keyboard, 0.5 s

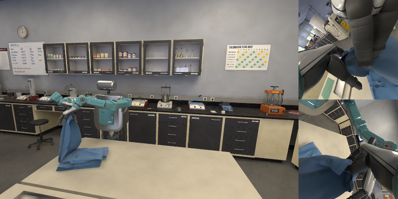R -661 363 1172, 28 88 -38, 95 -20 25, 1, tips 15 36 125, 22 52 126, 5 53 127. L -660 401 1097, -3 100 -4, 86 5 51, 96, tips 15 12 123, 21 -106 124, 4 -106 126. Base. Camera 778, 0 18 98, 100 -1 0

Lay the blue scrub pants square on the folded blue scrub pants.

R> x1 L> a5 r1 w10 k4 e12 l2
